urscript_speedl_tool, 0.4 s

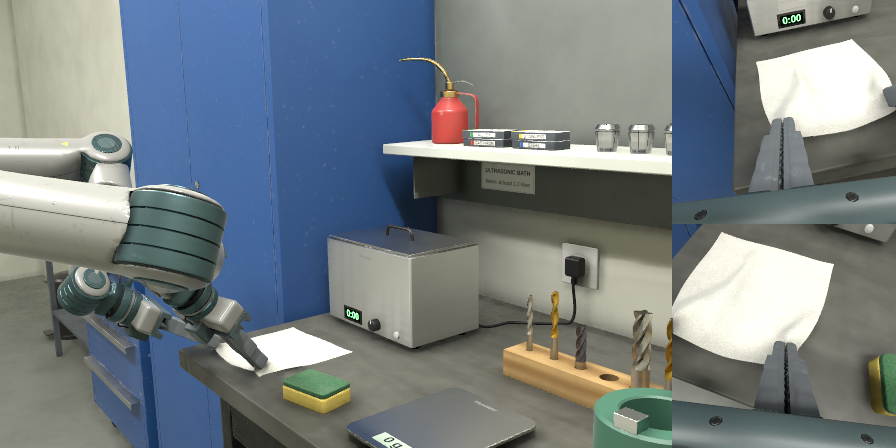R -154 448 1164, 44 76 48, 74 1 -68, 2. L -252 448 1274, 74 53 42, 49 0 -87, 1. Camera 474, -1 18 98, 100 4 0

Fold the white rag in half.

speedl(in_tool([-0.023, -0.130, -0.065, -0.07, -0.33, 0.14]), a=5) # right
rq_move(255) # right
speedl(in_tool([-0.012, -0.116, -0.085, -0.18, -0.31, 0.06]), a=5) # left
rq_move(251) # left
